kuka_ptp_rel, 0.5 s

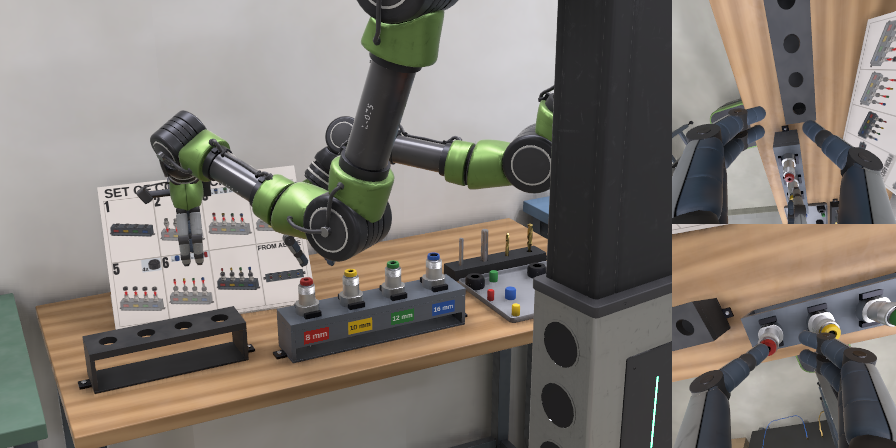R joints -35 19 78 25 -66 139, 516 139 1004, 0 0 -100, -30 -95 0, 33, tips 0 -26 145, 12 24 147, -12 24 146. L joints 23 12 98 28 -81 137, 559 369 1056, -1 0 -100, 92 -39 0, 41, tips 0 29 145, 12 -28 147, -12 -29 147. Torso joints 821. Base. Camera -957 954 1690, 81 -47 -35, -51 -86 -3

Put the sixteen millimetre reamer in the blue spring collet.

R: PTP_REL {A1 13.82, A2 -4.76, A3 7.51, A4 5.65, A5 -8.50, A6 -10.45}
R: GRIP(33.1)
L: PTP_REL {A1 0.11, A2 0.04, A3 -0.10, A4 0.09, A5 0.00, A6 -0.10}
L: GRIP(41.1)
